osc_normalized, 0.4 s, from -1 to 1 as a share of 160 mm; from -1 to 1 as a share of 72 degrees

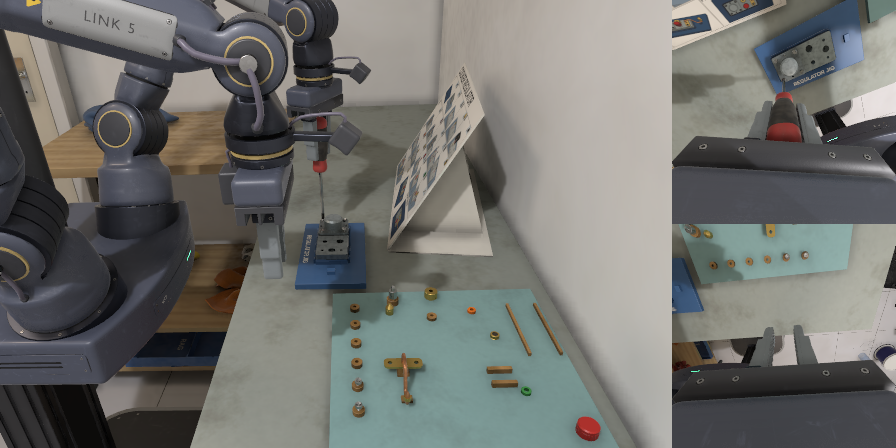R 406 -276 1047, 0 0 -100, 1 -100 0, 24. L 434 118 1033, 0 0 -100, -50 -87 0, 29. Base. Camera 498 -761 1350, -4 88 -47, 100 2 -4

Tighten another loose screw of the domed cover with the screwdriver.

[0.000, 0.000, 0.000, 0.000, 0.000, 0.000, 0.56, 0.010, 0.007, -0.001, -0.006, -0.001, -0.680, 0.97, 0.000, 0.000, 0.000]
